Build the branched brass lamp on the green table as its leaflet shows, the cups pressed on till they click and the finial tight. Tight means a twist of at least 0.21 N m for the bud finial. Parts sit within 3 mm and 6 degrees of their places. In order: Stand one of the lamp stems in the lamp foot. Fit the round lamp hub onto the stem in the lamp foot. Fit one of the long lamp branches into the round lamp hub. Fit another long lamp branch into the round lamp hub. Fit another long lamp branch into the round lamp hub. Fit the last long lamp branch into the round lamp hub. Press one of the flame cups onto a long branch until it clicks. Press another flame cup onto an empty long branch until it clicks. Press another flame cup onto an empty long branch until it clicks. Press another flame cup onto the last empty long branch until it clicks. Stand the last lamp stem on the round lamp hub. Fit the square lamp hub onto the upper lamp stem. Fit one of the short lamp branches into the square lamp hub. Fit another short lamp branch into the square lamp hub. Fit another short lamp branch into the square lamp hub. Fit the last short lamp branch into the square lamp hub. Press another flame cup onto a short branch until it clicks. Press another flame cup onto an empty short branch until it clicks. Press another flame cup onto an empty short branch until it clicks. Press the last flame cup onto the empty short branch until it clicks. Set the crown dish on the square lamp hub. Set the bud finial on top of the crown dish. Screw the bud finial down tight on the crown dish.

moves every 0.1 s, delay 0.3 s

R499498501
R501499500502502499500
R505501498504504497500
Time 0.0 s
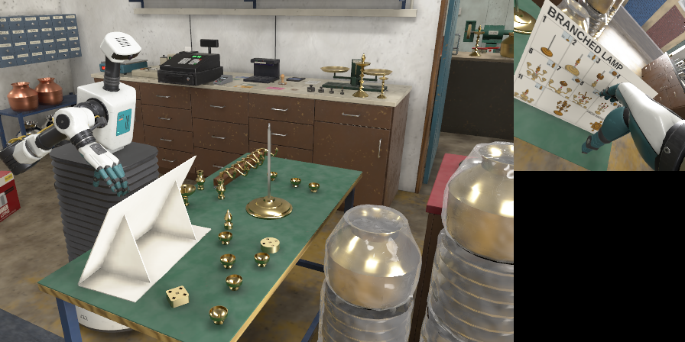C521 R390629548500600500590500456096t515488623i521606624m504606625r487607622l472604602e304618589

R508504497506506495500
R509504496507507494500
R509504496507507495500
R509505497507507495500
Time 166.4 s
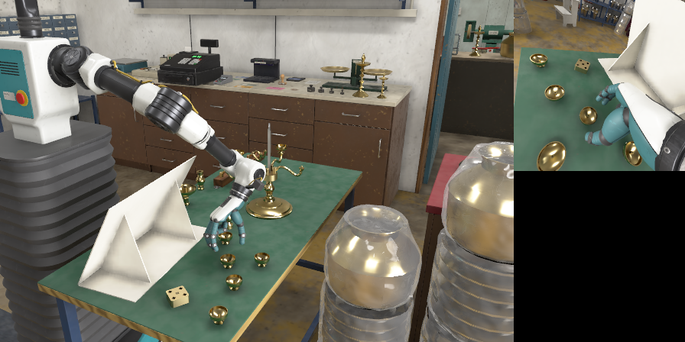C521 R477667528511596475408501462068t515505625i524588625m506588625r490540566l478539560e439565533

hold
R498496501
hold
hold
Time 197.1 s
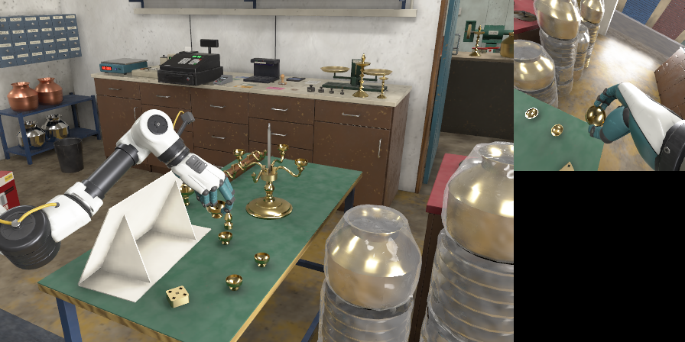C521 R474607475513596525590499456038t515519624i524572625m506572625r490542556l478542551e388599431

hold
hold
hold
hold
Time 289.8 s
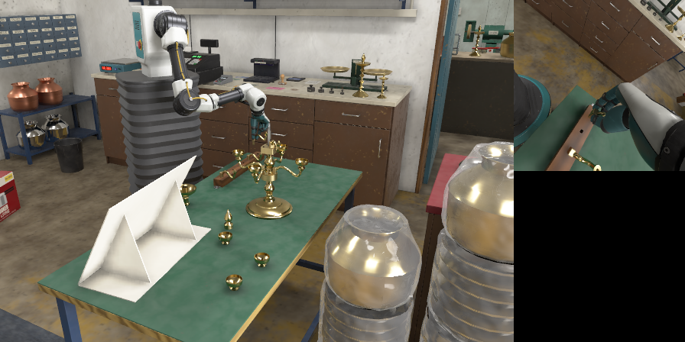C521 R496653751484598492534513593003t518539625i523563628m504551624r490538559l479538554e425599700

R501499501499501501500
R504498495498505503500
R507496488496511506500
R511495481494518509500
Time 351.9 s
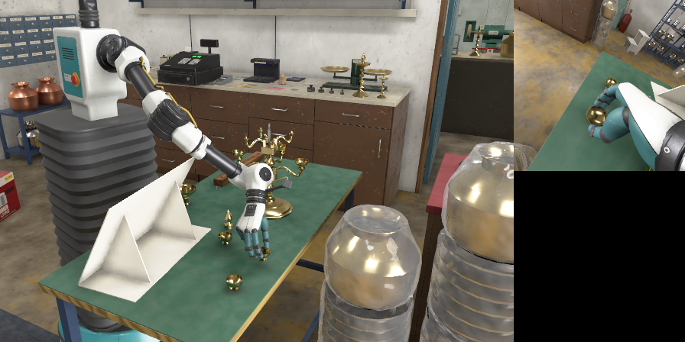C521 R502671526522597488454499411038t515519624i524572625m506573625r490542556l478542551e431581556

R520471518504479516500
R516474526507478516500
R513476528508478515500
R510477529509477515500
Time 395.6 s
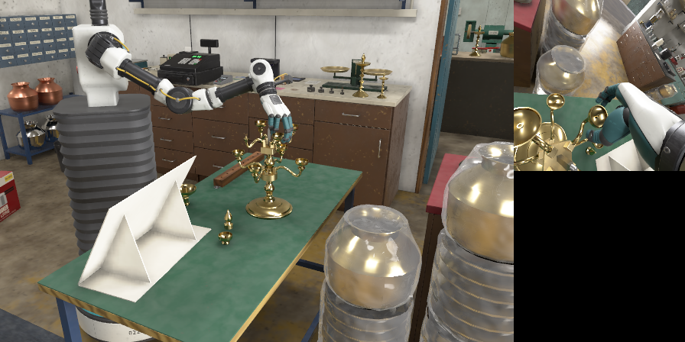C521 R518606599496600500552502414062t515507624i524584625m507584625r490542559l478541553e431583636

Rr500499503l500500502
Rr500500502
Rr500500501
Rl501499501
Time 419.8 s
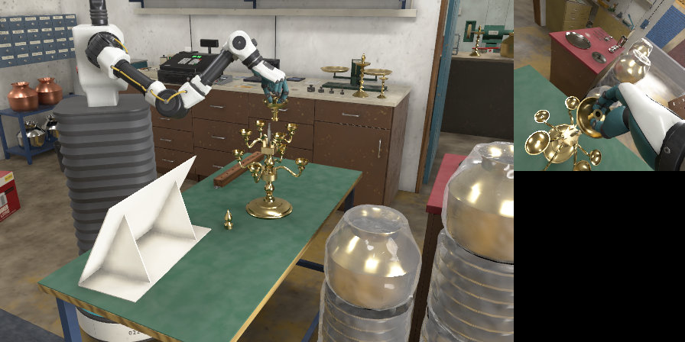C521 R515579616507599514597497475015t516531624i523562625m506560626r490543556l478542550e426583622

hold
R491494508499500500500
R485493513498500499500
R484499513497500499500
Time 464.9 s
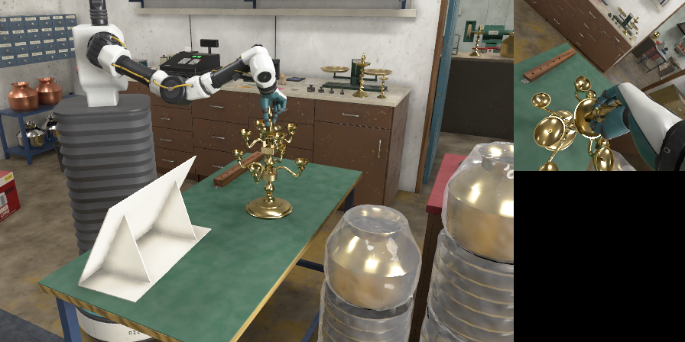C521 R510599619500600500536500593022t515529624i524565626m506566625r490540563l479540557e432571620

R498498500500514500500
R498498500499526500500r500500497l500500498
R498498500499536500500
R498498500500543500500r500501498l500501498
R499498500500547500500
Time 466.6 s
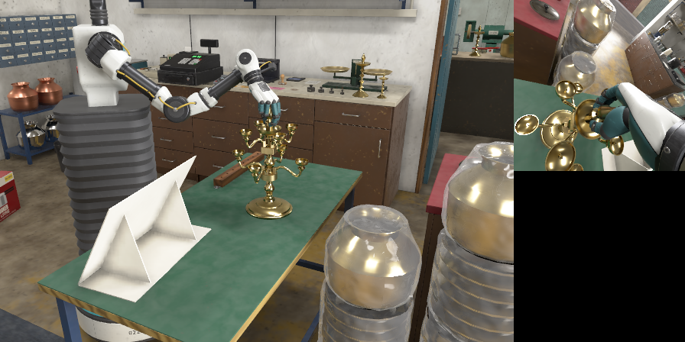C521 R510599620500600502554502416022t516528625i524564625m506565625r490543556l478542551e427592645

R497498499499520500500
R497498500500509500500i499495499
hold
hold
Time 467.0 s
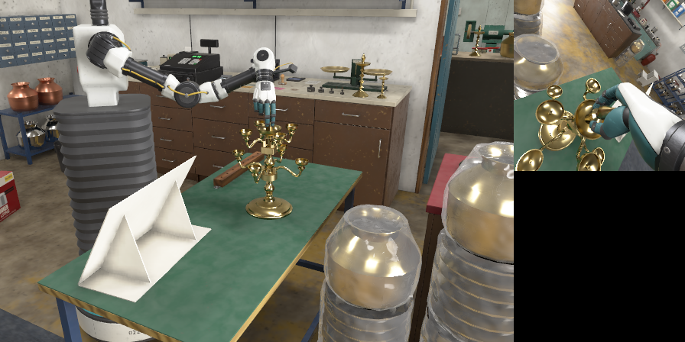C521 R510599620500600500493500400022t515527625i524563625m506565625r490543556l478542551e436578653

Rt500510498i499496499m500497499
Rt500503499i500499499m500499499
Rt500499500i500501500m500501500
Rt500497500i500503500m500503500
Rt500496500i500505500m500505500
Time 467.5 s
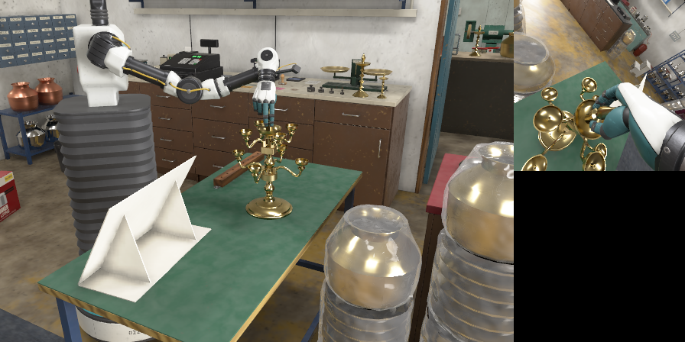C521 R510599620500600500488500401022t516527625i524564626m506565625r490543556l478542551e437577653

Rt499490499i500513500m500510500r500498504l501498502
Rt499490499i499510500m500509500r500499504l500499503
Rt499494500r500498507l500499504
Rt499500500l500499503
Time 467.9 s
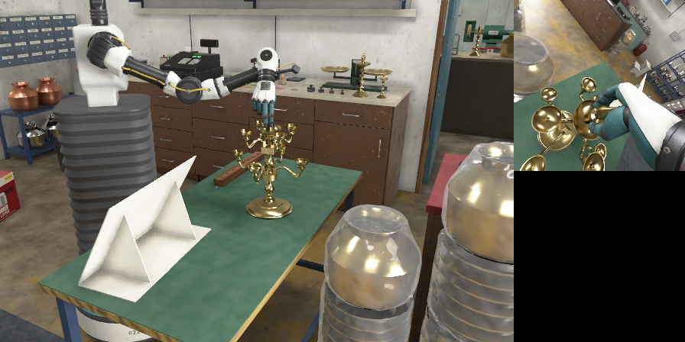C521 R509599619500600500488500401034t516522625i525570625m506570625r490543556l478542551e437577653

Rt500502500r500500504l501497504
Rr500500502l501498503
Rr500500502l501500504
R499498501500499500500l500500502
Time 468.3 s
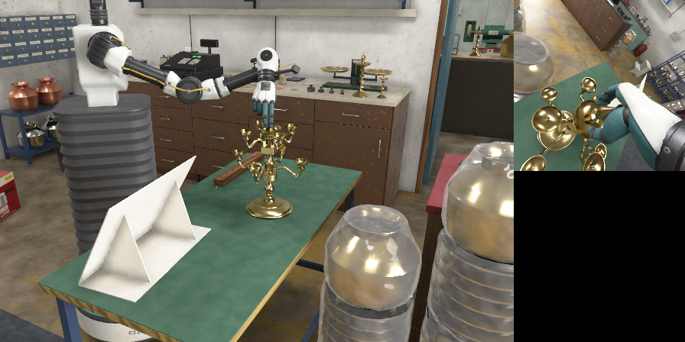C521 R509599619500600500489500401045t515516624i523576625m506576625r490541563l478540555e437577653

R499498501500491500500r500500502
R499498501500480500500l500500501
R498498500500468500500
R498498500500460499500
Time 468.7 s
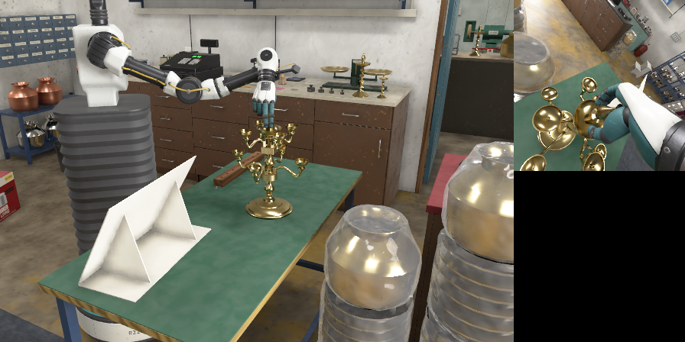C521 R510599619500600500491500400044t515517624i523576625m506576625r490541565l479539559e437577653

R498498500500454499500
R498498501500450500500
R499498501500449500500
R499498501500449500500
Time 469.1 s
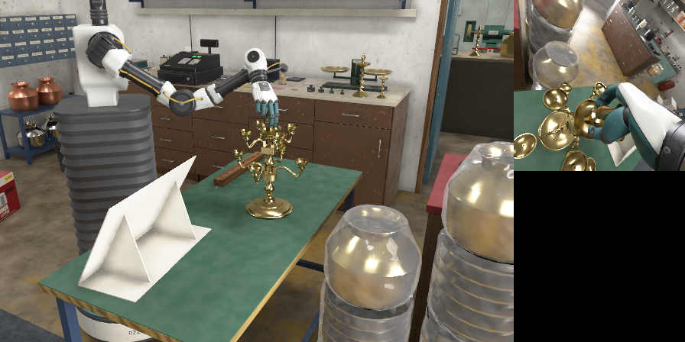C521 R510599619500600500548500412044t515517624i523576625m506576625r490541566l479539560e428591646

R499498501501449500500
R499498501501448500500
R499498501501448500500
R499498501501449500500
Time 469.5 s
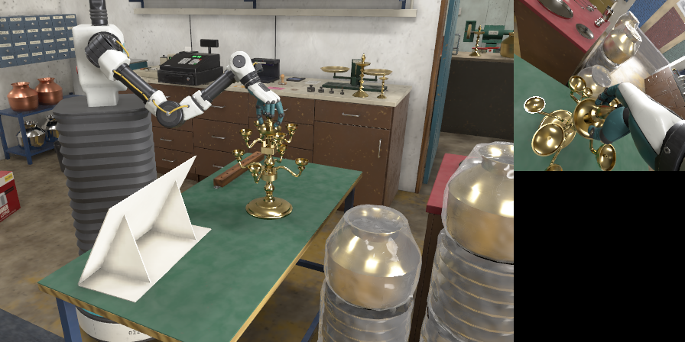C521 R510599619499600499592500460045t515517624i523576625m506576625r490541566l479539560e422595635

R499497501502450500500
R499497500502451500500
R499497500502453500500
R499498500501456500500
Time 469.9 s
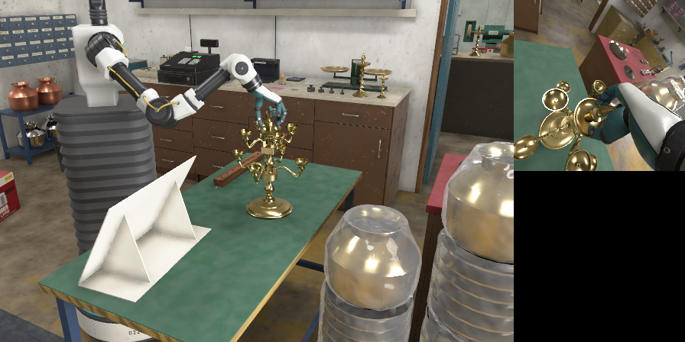C521 R510599619499600499590501543045t515517624i523576625m506576625r490541566l479539560e419588615

R498497501501464499500
R498497502501474499500
R498497501500486500500
hold
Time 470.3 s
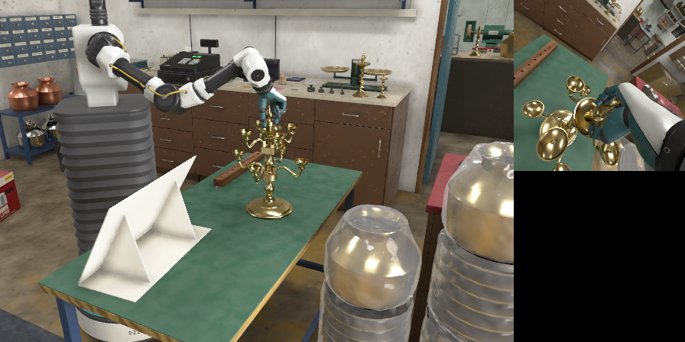C521 R510599619499600500552500585045t515517624i523576625m506576625r490541566l479539560e426578617

hold
hold
Rt500505500i500495500m500495500
hold
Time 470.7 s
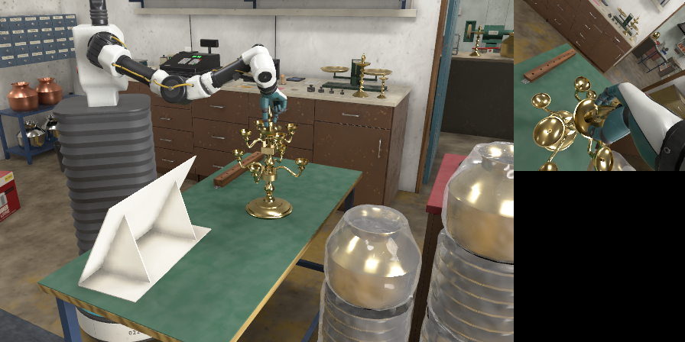C521 R510599619500600501536500593045t515517624i523576625m506576625r490541566l479539560e432571621

Ri500495500
Rt500504500i500495500m500495500
Ri500495500
Rt500503500i500495500m500495500
Rt500503500i500495500m500495500
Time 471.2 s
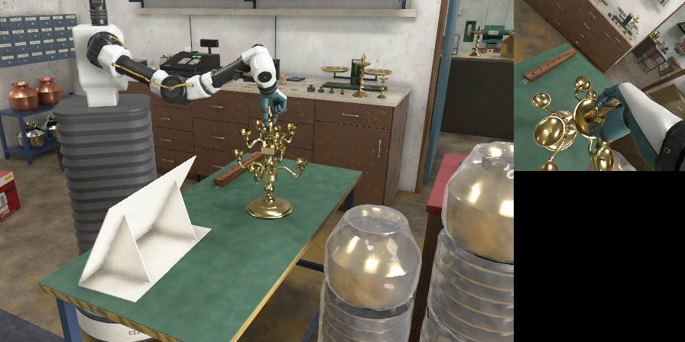C521 R510599619500600500536500593035t515522624i523571625m506572625r490541566l479539560e432571621

Rt500504500i500499500m500495500
Rm500501500
Rt500504500
Rt500501500i500496499m500497499
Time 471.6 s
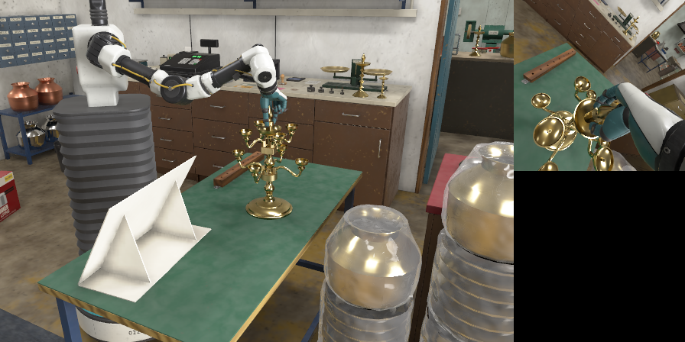C521 R510599619500600500536500593028t515525624i524567626m506567625r490541566l479539560e432571621

Rt500505499i500494499m500494499r500500498l500500498
Rr500500497l501500497
Rt500506498
Rt500508498i499495498m500495498r500500497l501501497
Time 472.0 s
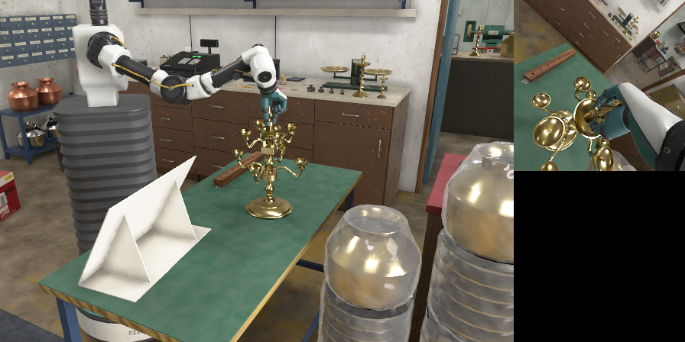C521 R510599619500600501536500593025t515528624i524567626m506567625r490541566l479539560e432571621

Rt501509498i499494499r500500497
Rt501510497i499493498m500494497l500500498
Rm500494498r500500497l500500498
R498498500500505500500l500500498
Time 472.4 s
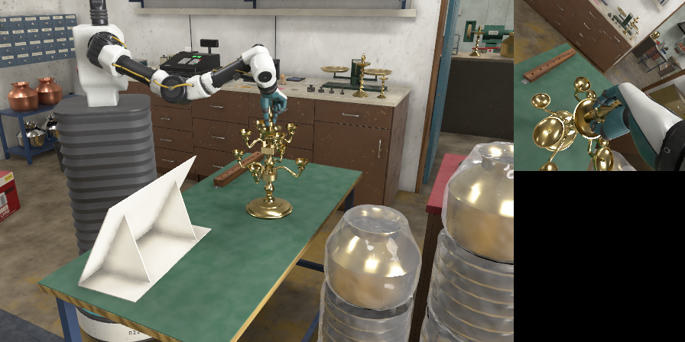C521 R510599619500600501536500593023t515528624i524566625m506566626r490541563l479540556e432571621

R497498500500514500500r500500497l500501498
R497498500499525500500
R498498500499536500500i498493498r500501498l500501498
R498498500500544500500
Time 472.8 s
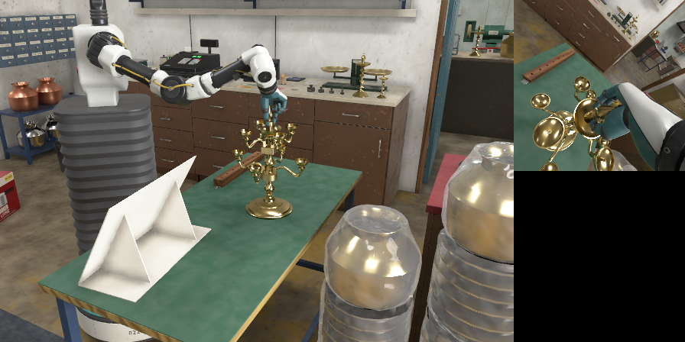C521 R510599619499600501539500592022t515528624i525566625m507565625r490541560l479540554e431572620

R498498501500548500500
R498498501500550500500t502509498r499501499l500501499
R498498501499552499500
R499498501499552500500
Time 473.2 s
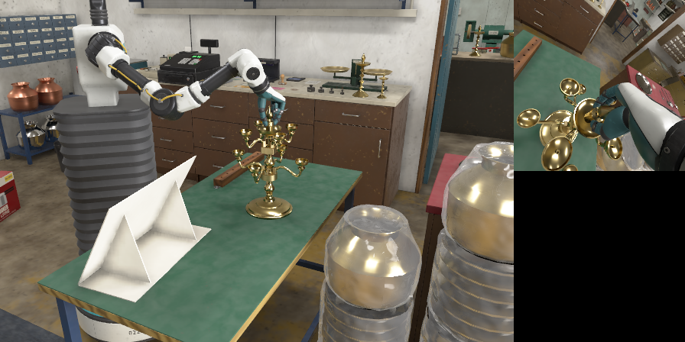C521 R510599619499600500577500563022t515529623i524566625m507566625r491541557l479541552e422583614

R499499501499551500500
R499499500499551500500
R498498500499551500500
R499498501499551501500
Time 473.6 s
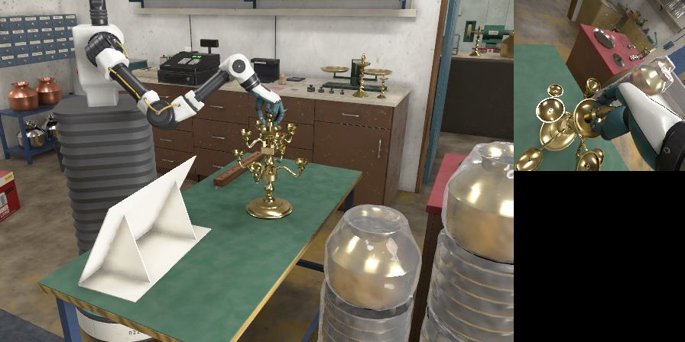C521 R510599619500600501600500494022t516529624i524566625m507565625r490542557l478542551e418594622

R499498501499552501500
R499498501499551500500
R499498501499548500500t503511497m500497499r500501499
R499498501499540501500
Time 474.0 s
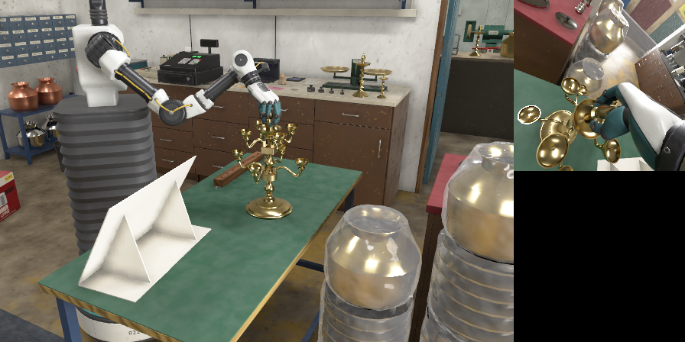C521 R509599619500600501569501428021t515528624i524565625m507563625r490542557l478542551e425594641

R499498500500531501500
R499498500500521500500
hold
R500498500500502500500
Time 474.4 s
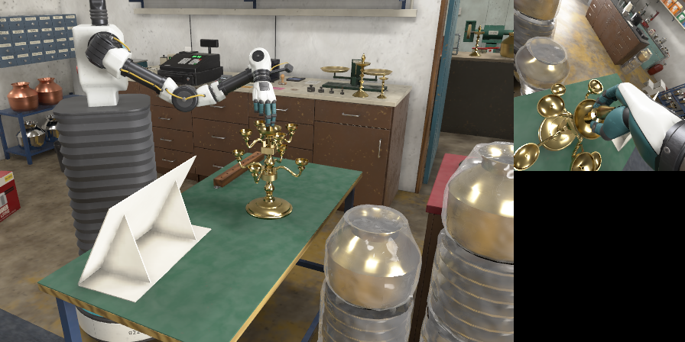C521 R509599619500600500507500400021t515527624i524565625m507563625r490543556l478542551e434583652

hold
hold
Rt502506499i500497500m500499500
Rt501500500i500499500m500499500
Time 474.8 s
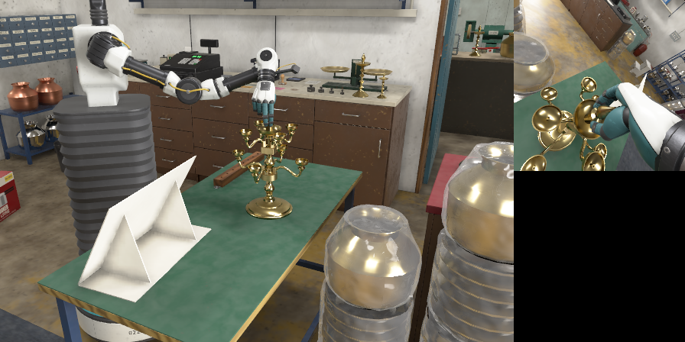C521 R509599620500600500488500401021t514527624i524565625m507563625r490543556l478542551e437577653

Rt500498500i500502500m500502500
Rt500496500i500504500m500504500
Rt501491500i500511500m500513500r500499502l500499501
Rt501490500m500512500r500497503l501497503
R498498501t501494500r500498506l500499504
Rt500499500r500499504l500499503
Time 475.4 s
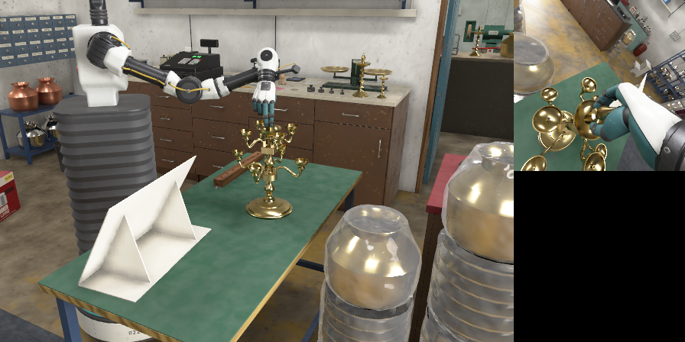C521 R510599619500600500488500401028t514524624i524567625m507566625r490543556l478542551e437577653

Rr500500503l500501504
Rr500500502l501499504
Rr500500502l501499504
Rr500500502
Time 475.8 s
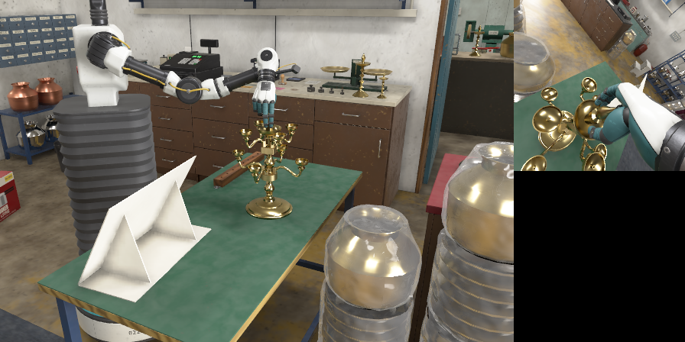C521 R510599619500600500488500401044t515517624i524576625m507577625r490540562l478540555e437577653

R498498501500495500500r500500502
R498498501500486500500r500500502
R499498500500474500500r500500502
R499498500500464500500
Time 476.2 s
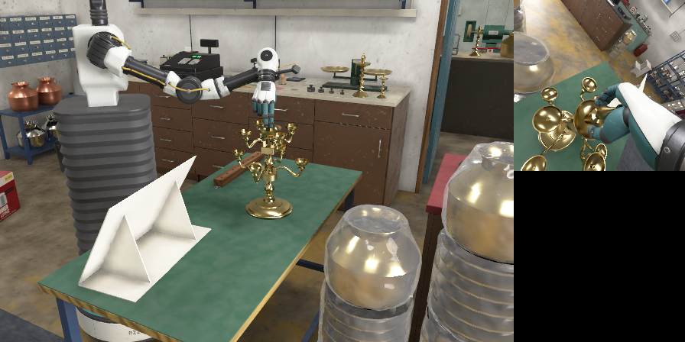C521 R510599619500600500489500401044t515518624i524576625m507577625r490540564l479539559e437577653

R498498501500456500500
R498498501500452499500
R498498501500450499500
R499498501500449500500
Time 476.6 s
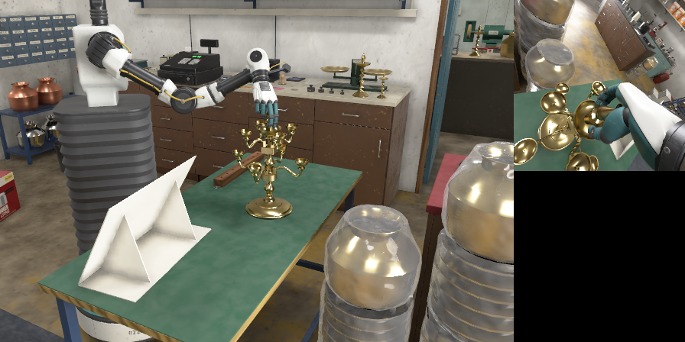C521 R510599619499600500532501405044t515518624i524576625m507577625r490540566l479539559e432586650

R499498501501449500500
R499498501501449500500
R499498501501449500500
R499498501501449500500
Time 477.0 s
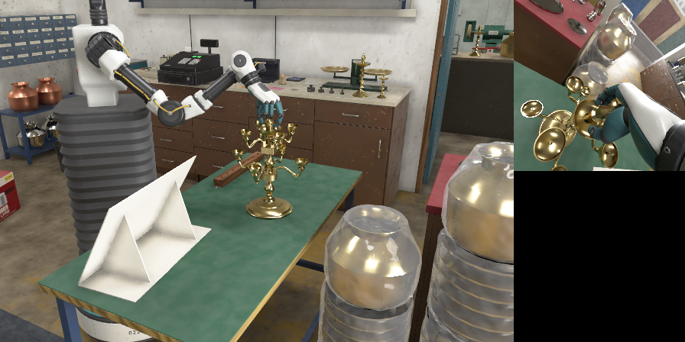C521 R510599619499600500592500460044t515518624i524576625m507577625r490540566l479539559e421595632

R498498501501449500500
R499497500501450500500
R499497500502452500500
R499497500502454500500
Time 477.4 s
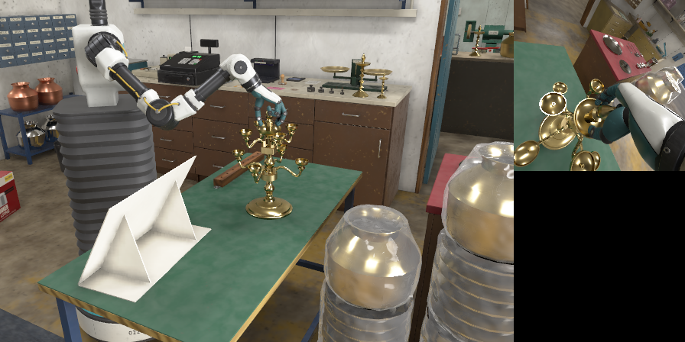C521 R509600619499600499597501525044t515518624i524576625m507577625r490540566l479539559e418591619

R499497501501460500500
R499498502500469500500
R498498502500480499500
R497497501500491499500
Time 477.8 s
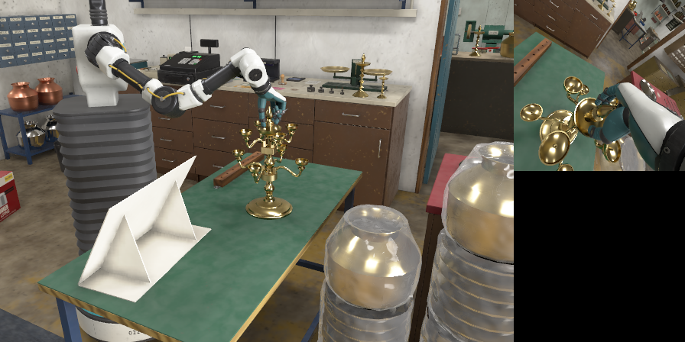C521 R510599619499600500558500581044t515518624i524576625m507577625r490540566l479539559e425580616

hold
R498498500500500500500
hold
hold
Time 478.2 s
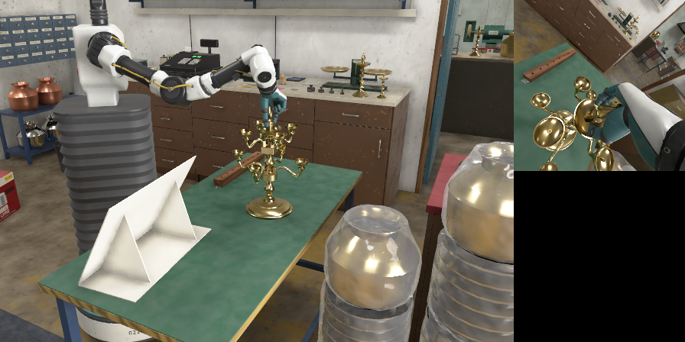C521 R510599619500600500536500593044t515518624i524576625m507577625r490540566l479539559e431571620

Rt500505500i500495500m500496500
hold
Ri500495500m500496500
Rt500504500i500495500m500496500
